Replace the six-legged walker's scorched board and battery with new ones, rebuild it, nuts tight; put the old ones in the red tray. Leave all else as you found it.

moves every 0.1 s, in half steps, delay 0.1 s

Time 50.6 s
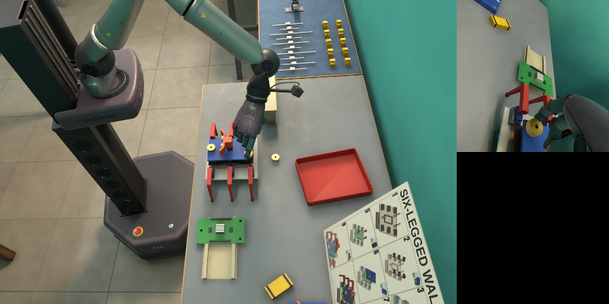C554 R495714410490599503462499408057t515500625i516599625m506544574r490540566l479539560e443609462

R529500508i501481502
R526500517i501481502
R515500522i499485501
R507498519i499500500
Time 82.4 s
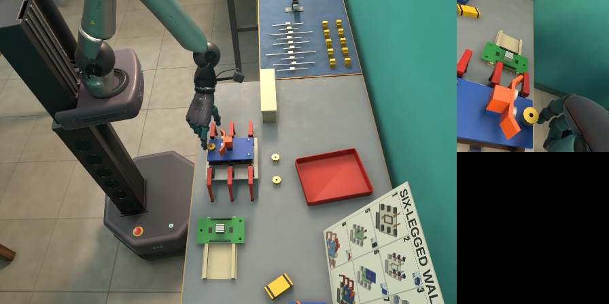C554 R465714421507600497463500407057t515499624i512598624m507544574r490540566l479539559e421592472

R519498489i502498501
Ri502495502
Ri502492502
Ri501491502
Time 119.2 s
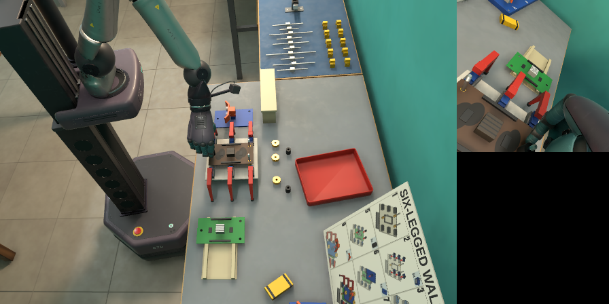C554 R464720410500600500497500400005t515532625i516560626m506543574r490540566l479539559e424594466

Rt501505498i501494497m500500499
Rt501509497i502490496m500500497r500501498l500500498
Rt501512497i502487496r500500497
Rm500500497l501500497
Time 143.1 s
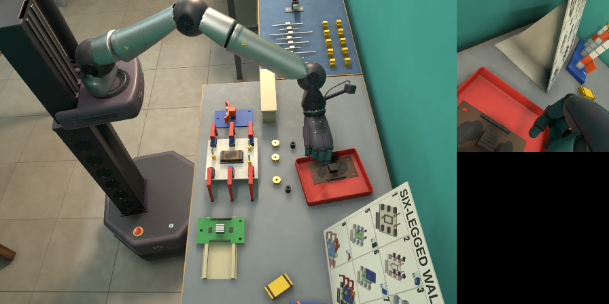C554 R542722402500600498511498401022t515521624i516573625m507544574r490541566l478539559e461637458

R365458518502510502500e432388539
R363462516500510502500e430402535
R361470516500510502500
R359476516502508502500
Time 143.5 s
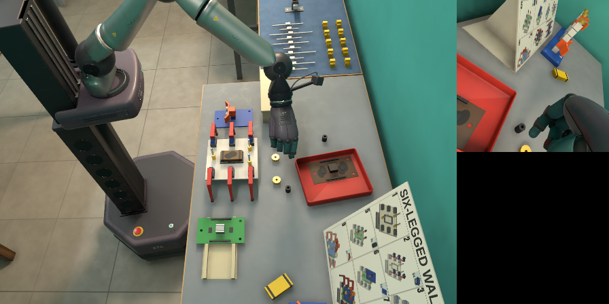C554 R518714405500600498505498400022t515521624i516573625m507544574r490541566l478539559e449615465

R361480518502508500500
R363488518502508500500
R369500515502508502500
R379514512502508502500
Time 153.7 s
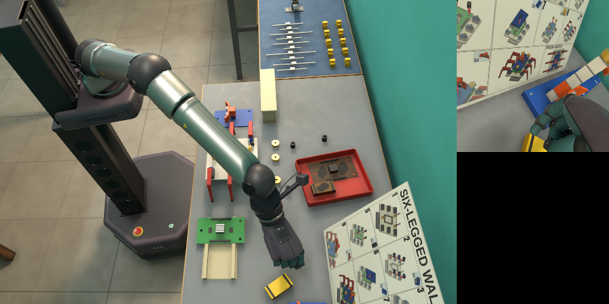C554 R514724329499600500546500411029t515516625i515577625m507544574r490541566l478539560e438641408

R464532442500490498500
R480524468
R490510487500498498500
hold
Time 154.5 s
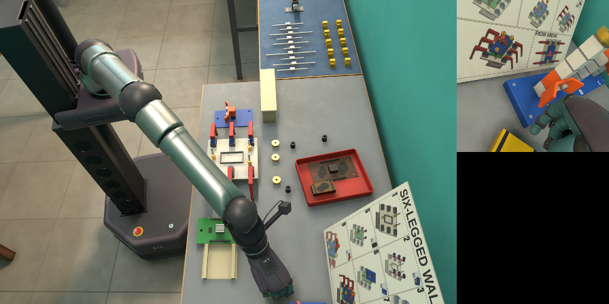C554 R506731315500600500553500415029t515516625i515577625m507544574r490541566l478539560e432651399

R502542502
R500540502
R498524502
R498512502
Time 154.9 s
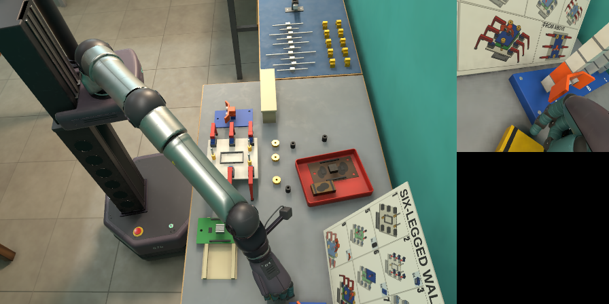C554 R506738314500600500553500415029t515516625i515577625m507544574r490541566l478539560e433656398

hold
hold
hold
Rt500505500i500495500
hold
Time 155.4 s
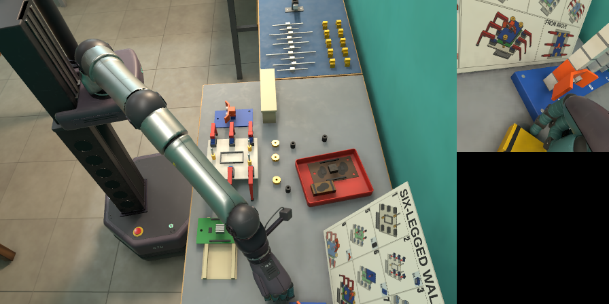C554 R507739314500600500553500415029t515516625i515577625m507544574r490541566l478539560e433657398

Rt500505500i500495500
Rt500505500i500495500
Rt500505500i500495500
Rt500505500i500495500
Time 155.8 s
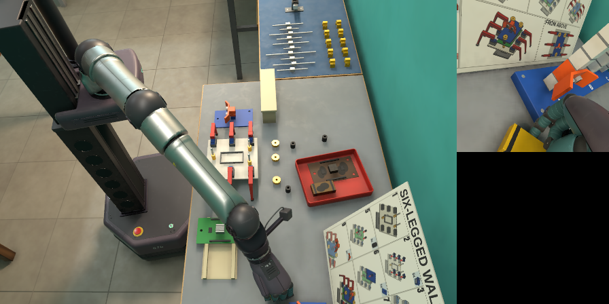C554 R507739314500600500553500415020t515522625i515571625m507544574r490541566l478539560e433657398

Rt500501500i500499500
Rt500505499i500495499m500500499r500500499l501500499
Rt501510498i501491498m500500497r500500497l501500497
Rt501512497i501488497
Rm500500497r500500497
Rt501512497i502487497m500500497r500500497l501500498
Rm500500497l501500498
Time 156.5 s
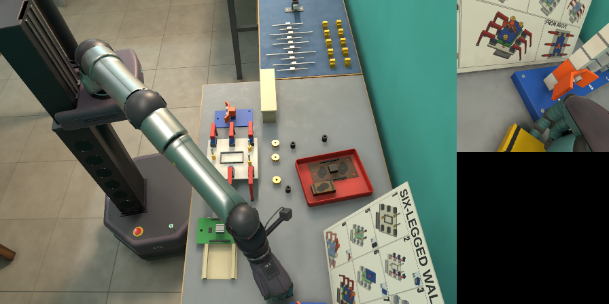C554 R507739314500600500553500415017t515525624i515569625m507544571r490540563l479540557e433657398

Rm500500497r500500497l500500498
R498496502m500500497r500500497l500500498
R498488502
R499478504i501488497m500500497r500501497l500501498
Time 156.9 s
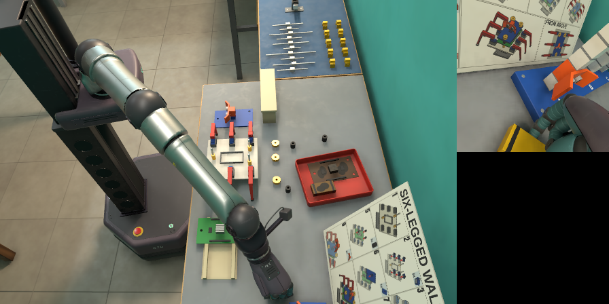C554 R507739314500600500553500415017t515525624i516569625m507544567r490540560l479540554e433657398

R494464515500502500500
R490452534498504500500
R482444561496510501500m500501498r500501498l500501498
R473442588496514503500
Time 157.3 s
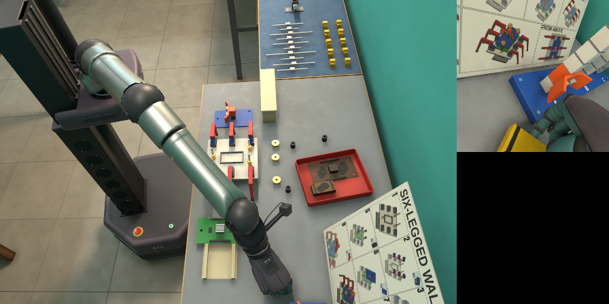C554 R506735316500600500553500415017t515525624i515569625m507544565r490541558l478541552e433650400

R464446608496520503500
R461450616496522503500r500502499
R459454620496522503500
R462456622496522503500
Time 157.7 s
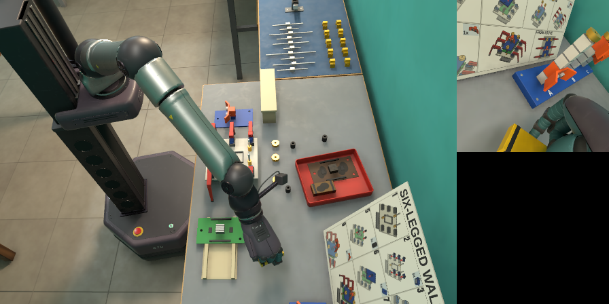C554 R501725334499600497543498410017t515525624i515569625m507545563r490542556l478541551e437627415

R462460624496522503500e523428632
R462464626496522503500e518440635
R460468626494522503500e514452635
R460472626494524503500
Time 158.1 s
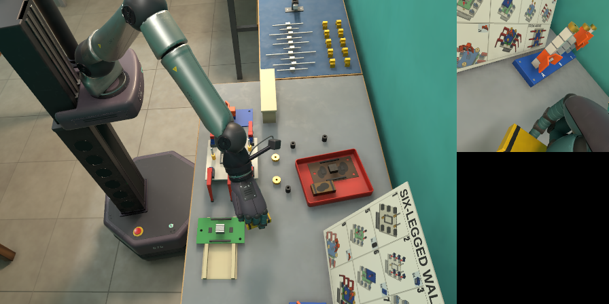C554 R495718355498600495531496405017t515525624i515569625m507545563r490543555l478541551e441613439

R458474627494524503500
R458478627497524504500
R458482627497522504500
R462486626497522504500
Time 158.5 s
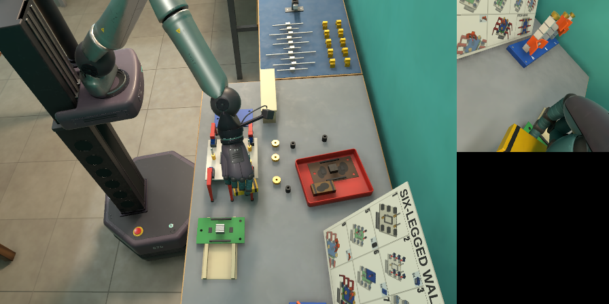C554 R487713377496600492517493402017t515525624i515569625m507545563r490543555l478541551e442607463

R462496626494522503500
R463508622494522503500e479500600
R469526601496518503500
R475542574498514502500
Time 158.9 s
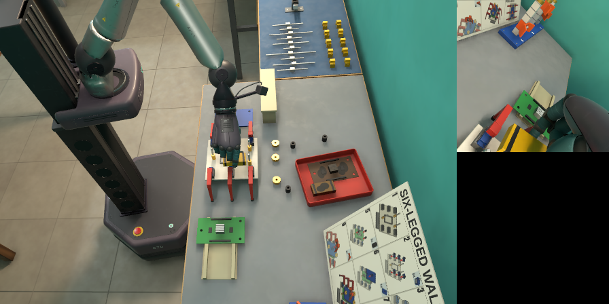C554 R481712399494599490504490401017t515525624i515569625m507545563r490543555l478541551e437605483

R487550540498508502500
R494548517
R498532502
hold
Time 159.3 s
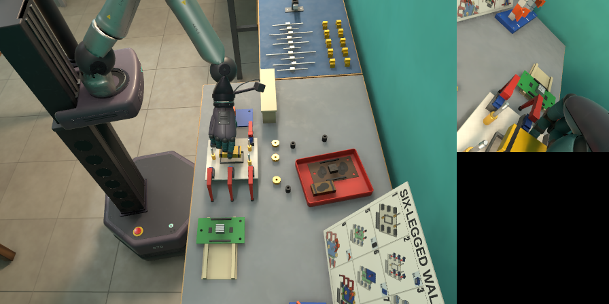C554 R478720409492599489498488401017t515525624i515569625m507545563r490543555l478541551e440610491

hold
hold
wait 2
R498500498t500512497
R500500498
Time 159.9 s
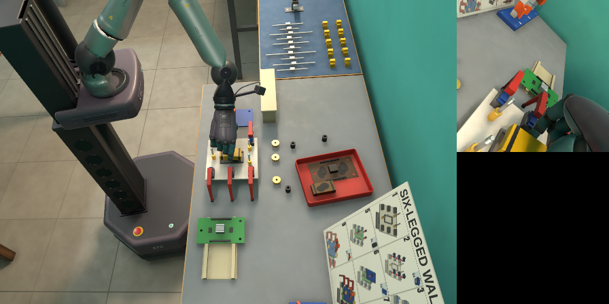C554 R478722409492599489498489401017t515525624i515569625m507545563r490543555l478541551e441611491

hold
hold
hold
R496502501498502500500
R496504503496504503500
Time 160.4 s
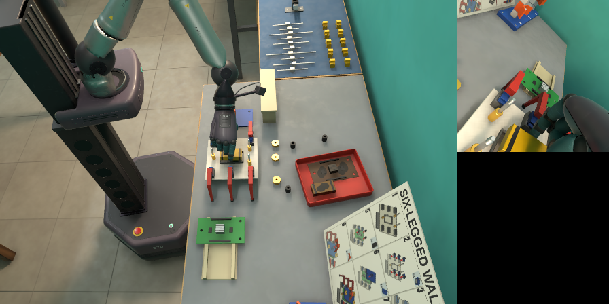C554 R478722409492599489498489401017t515525624i515569625m507545563r490543555l478541551e441611491

R497506504495504505500
R499506504491502505500
R498506502
R498506502
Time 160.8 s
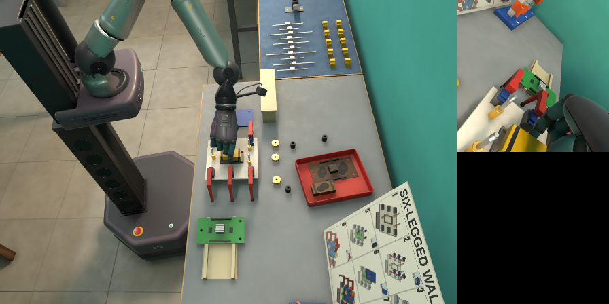C554 R478723409490599487496486401017t515525624i515569625m507545563r490543555l478541551e443614493

R502504500
R504502499
R506500499
R506500499500500498500
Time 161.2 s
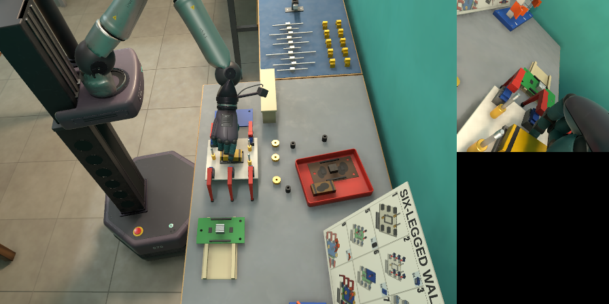C554 R478724410489598484496483401017t515525624i515569625m507545563r490543555l478541551e444616495

R502500500501500492500
R498500500500498488500
R496502501500498486500
R494504501500498486500
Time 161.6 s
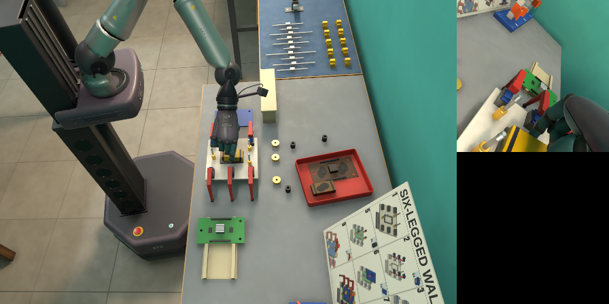C554 R479725410492598484496484401017t514525624i515569625m507545563r490543555l478541551e444616495

R494502501
R496500503
R497500504502500498500
R497500504504500499500
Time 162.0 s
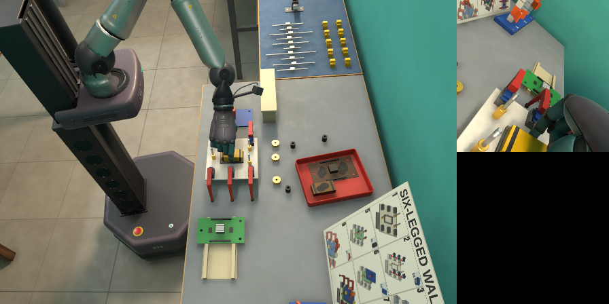C554 R478725410498599484496484401017t514525624i515569625m507545563r490543555l478541551e443616497

R496502503510500499500
R496502499516500500500
R495504495520500499500t502509498i502486497
R497506492520500499500
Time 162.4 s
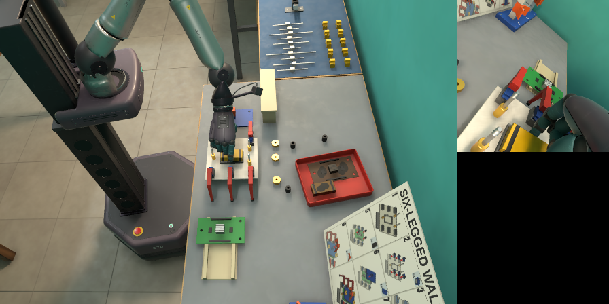C554 R478725410499599487495487401016t514527624i515571625m507545563r490543555l478541551e442613494

R497504494516500500500
R497504496
hold
hold
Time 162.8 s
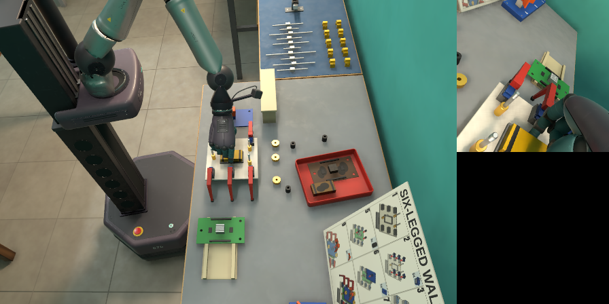C554 R478726410499600498495498400017t515525624i515569625m507545563r490543555l478541551e441609485

R498504500
hold
hold
R498498498500500500500
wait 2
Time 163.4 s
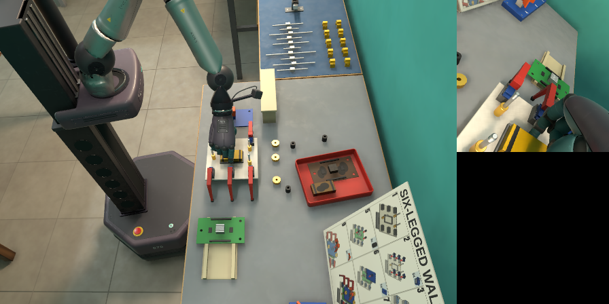C554 R478726410499600498495498400017t515525624i515569625m507545563r490543555l478541551e441609485

hold
R498500500t501507499i501492499
Rt500501500i500499500
Rt500498500i500502500
Rt500496500i500504500
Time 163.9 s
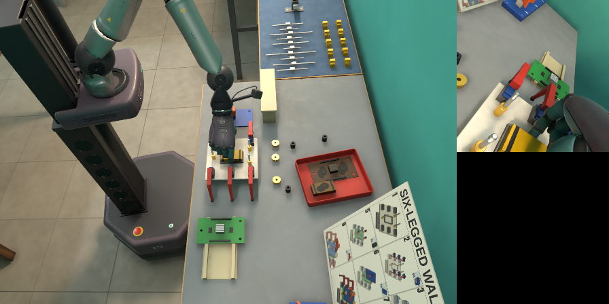C554 R478726410499600498495498400018t515524624i515569626m507545563r490543555l478541551e441609485

Rt500496500i500504500
hold
Rt500498500m500500501
Rm500499505r500499502l500499501
Rt500499500m500500506r500498506l501498505
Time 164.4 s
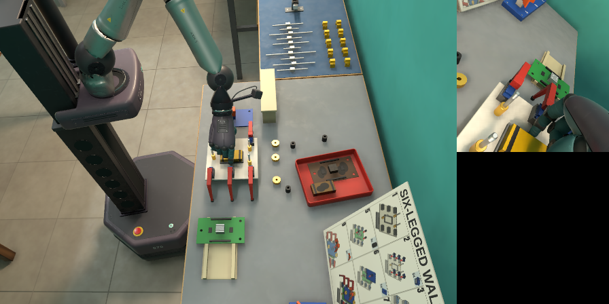C554 R478726410499600498495498400024t515520624i515574626m507545563r490543555l478541551e441609485

Rm500500506r500498505l500499504
R498492498m500500506r500498507l501499506
R498476498
R498458498m499499504r500499504l501499504
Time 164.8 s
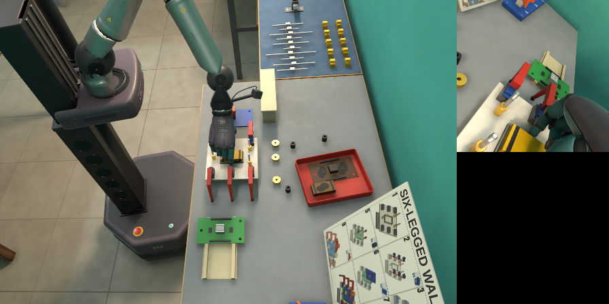C554 R478726410499600498495498400025t515519624i515574626m507544570r490541561l478540555e441609485

R497440494l500500502
R495430476
R492430442r500500501
R488442409502500500500
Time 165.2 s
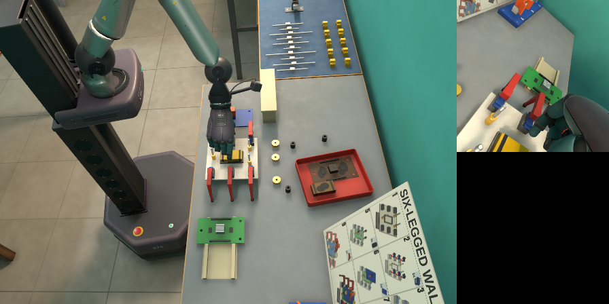C554 R478717408499600498495498400024t515519624i515574626m506543574r490540565l479539559e435603484

R483468383502498500500
R479494374
R475518374
R474532378
